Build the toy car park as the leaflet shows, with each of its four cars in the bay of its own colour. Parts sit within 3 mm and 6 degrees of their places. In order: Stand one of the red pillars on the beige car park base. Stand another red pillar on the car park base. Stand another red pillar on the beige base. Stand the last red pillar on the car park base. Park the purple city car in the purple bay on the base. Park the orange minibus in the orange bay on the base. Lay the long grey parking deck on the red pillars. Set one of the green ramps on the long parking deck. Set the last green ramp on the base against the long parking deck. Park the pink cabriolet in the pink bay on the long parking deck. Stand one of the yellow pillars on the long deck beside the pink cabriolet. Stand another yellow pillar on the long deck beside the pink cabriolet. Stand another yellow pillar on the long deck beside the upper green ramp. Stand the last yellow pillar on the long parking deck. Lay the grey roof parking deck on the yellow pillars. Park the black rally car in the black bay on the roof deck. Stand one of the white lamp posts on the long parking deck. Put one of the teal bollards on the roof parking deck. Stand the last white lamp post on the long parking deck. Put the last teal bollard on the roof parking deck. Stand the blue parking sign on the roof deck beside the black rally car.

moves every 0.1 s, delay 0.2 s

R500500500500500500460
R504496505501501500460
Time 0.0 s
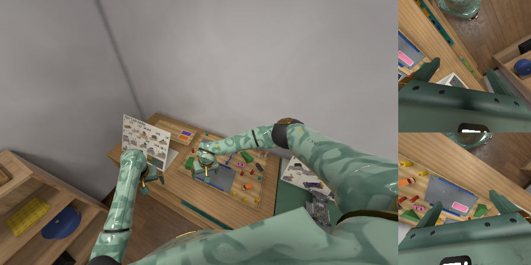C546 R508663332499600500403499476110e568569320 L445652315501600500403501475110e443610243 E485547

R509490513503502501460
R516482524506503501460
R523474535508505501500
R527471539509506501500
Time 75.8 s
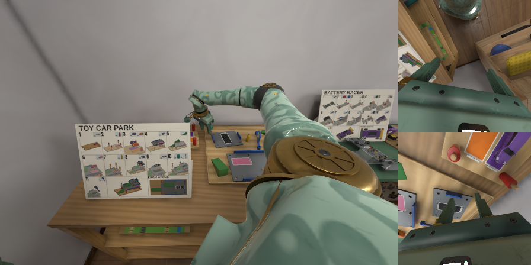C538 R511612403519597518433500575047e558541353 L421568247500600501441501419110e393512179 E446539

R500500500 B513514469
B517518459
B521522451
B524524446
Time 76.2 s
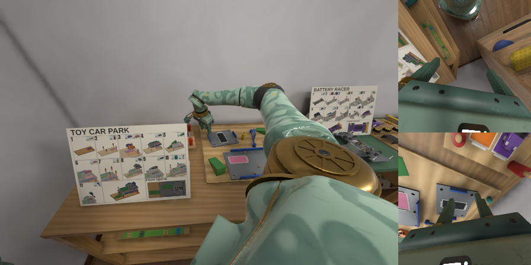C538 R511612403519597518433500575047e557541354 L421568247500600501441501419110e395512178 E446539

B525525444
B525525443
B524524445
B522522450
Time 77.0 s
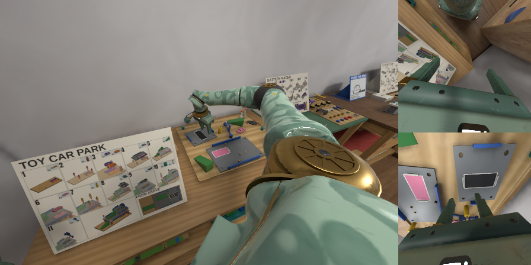C538 R511612403519597517433500575047e558541354 L421568247500600501441501419110e395512178 E446539

hold
hold
hold
hold
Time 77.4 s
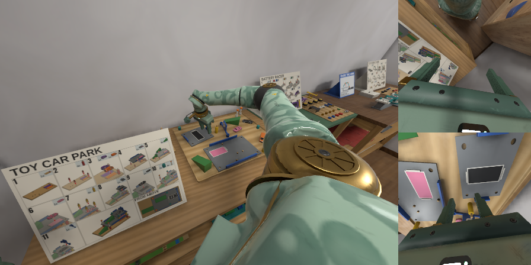C538 R511612403519597518433500575047e558541353 L421568247500600501441501419110e393512179 E446539

R510499498500510501500
R522498496500521502500
R532498495499530503500
R537499494499537504500
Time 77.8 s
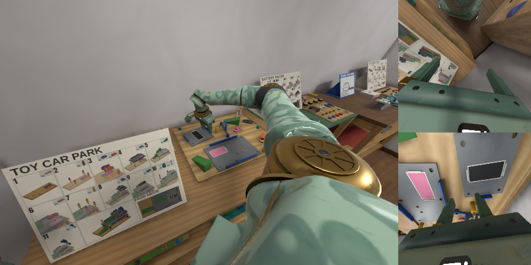C538 R514612403520597515441499581047e559541353 L421568247500600501441501419110e393512179 E446539

R538499494499540504500
R538498495499540504500
R541497495500540503500
R544497495501540503500
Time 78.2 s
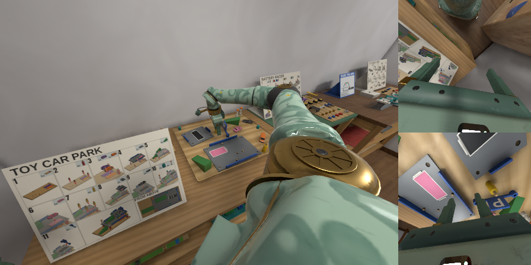C538 R529612400519598502493499600047e568541350 L421568247500600501441501419110e393512179 E446539

R547498497502540503500
R548498498503540503500
R549498500503539503500
R549497501503539503500
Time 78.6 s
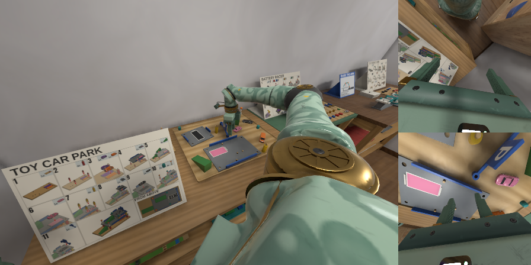C538 R548611399513599493551499586047e579540345 L421568247500600501441501419110e393512179 E446539

R548497503503540502500e519499486
R546498504503540502500e516502487
R542498504504539501500
R540498504505539500500
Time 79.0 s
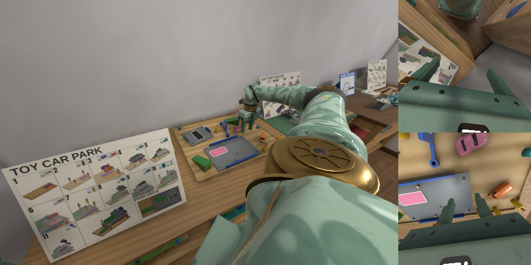C538 R569610400504600492591500541047e589538338 L421568247500600501441501419110e393512179 E446539

R540498505505540499500
R540498506504538499500
R533499505503531499500
R524499504503522499500
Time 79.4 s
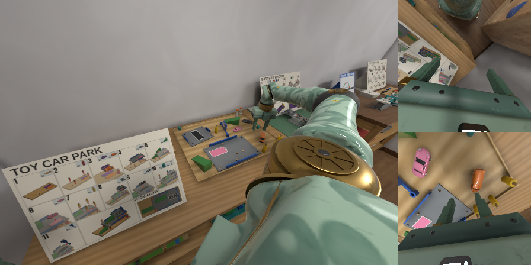C538 R587610402500600497598500482047e593538333 L421568247500600501441501419110e393512179 E446539

R513499502502511500500
hold
R500499500500500500500
hold
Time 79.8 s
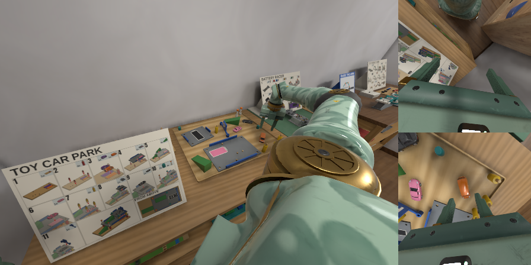C538 R596610404499600500590501456047e594539333 L421568247500600501441501419110e393512179 E446539

R500501500
R500510501e498506502
R500521502
R500530501
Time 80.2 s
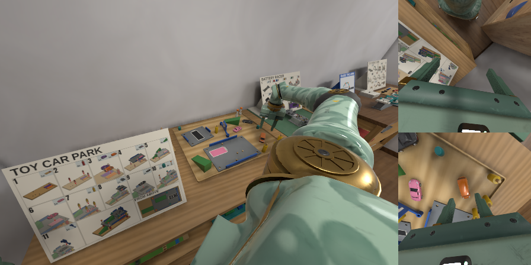C538 R596610404499600500590500456047e594539333 L421568247500600501441501419110e393512179 E446539

R500533500
R500525499
R501516500
R501511500
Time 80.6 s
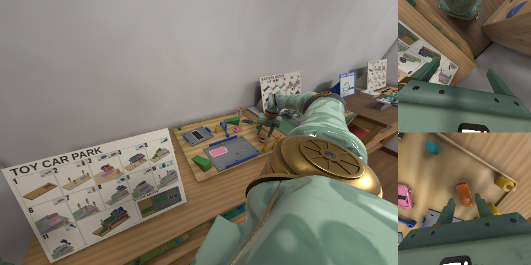C538 R596623404500600500590500456047e590542336 L421568247500600501441501419110e393512179 E446539

R500508500
R500505500
R501503499
R501501499
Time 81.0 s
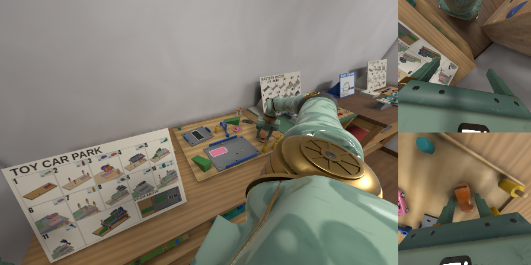C538 R596628404500600500590500456047e587543339 L421568247500600501441501419110e393512179 E446539

hold
hold
R500500500501500500460
R500500500501500500460
R500499500500500500460
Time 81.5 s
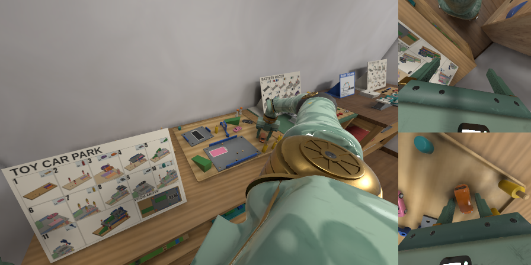C538 R596628404500600500590500456047e587543339 L421568247500600501441501419110e393512179 E446539

R500499500500500500490
R500500499500500500490
R501500499500500500490
hold
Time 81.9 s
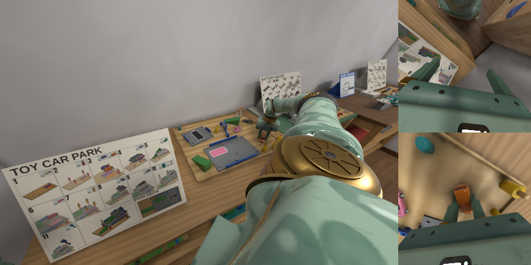C538 R596628404500600501590501456029e587543339 L421568247500600501441501419110e393512179 E446539

R500499500
hold
hold
hold
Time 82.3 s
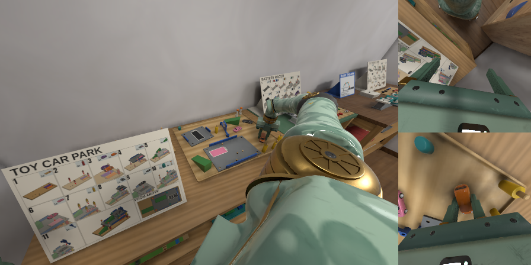C538 R596628404500600501590501456029e587543339 L421568247500600501441501419110e393512179 E446539

R496489499e505494496 Le501500500
R489478498500498500500
R472476495500488500500
R455480494499476500500
R443485493499471500500
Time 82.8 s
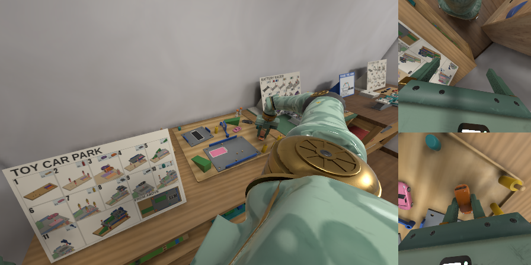C538 R592623404500600501591501459029e589541337 L421569247500600501441501419110e392512179 E446539

R439489492499470500500
R439490491500471501500
R439490490499471501500
R438490491499471501500
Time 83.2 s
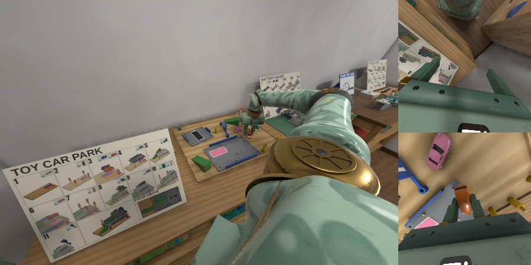C538 R568617401500600500600500501029e591539335 L421569247500600501441501419110e392512179 E446539

R438491491499471500500
R439491491500471500500
R439490491500471501500
R439490491499471501500
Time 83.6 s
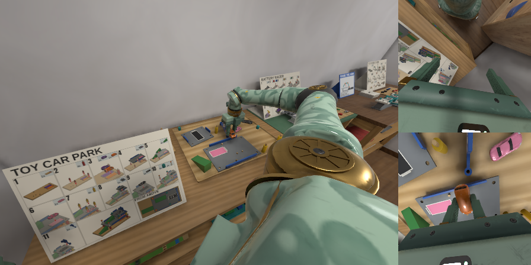C538 R541613397500600500590500543029e585539340 L421569247500600501441501419110e392512179 E446539

R439491491499471500500
R439491492500471500500
R439490492500471501500
R439491491500471501500e457498515
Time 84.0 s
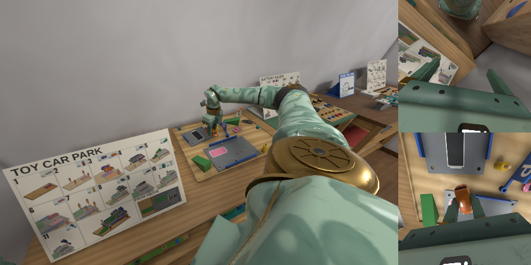C538 R514609393500600500563500578029e573540348 L421569247500600501441501419110e392512179 E446539

R439492491500471501500
R439492491500471500500
R439494491500471500500
R439496491500471501500
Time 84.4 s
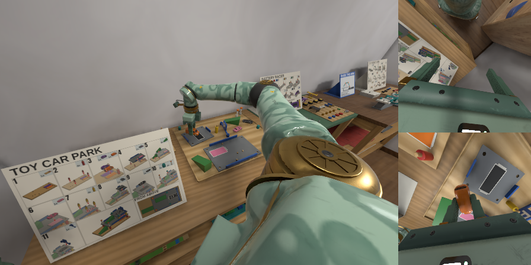C538 R488604389500600500523500597029e554539354 L421568247500600501441501419110e393512179 E446539

R439498491500471501500
R439501491500470500500
R442507491500471500500
R458523493501479501500
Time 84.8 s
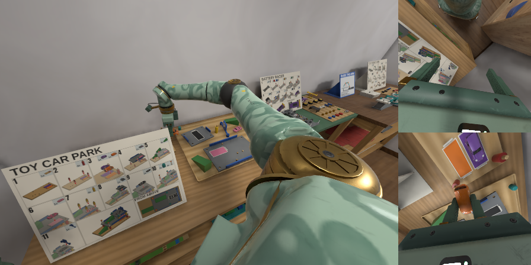C538 R461603385500600499479501598029e530539356 L421568247500600501441501419110e393512179 E446539

R475539496501489501500
R490539499500496501500
R498528500
R501514501
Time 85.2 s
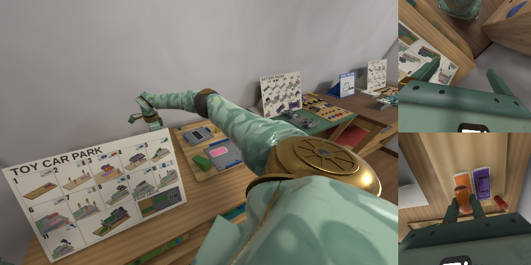C538 R445615382500600499453501588029e509544350 L421568247500600501441501419110e393512179 E446539

R501504500
hold
R501500500
hold
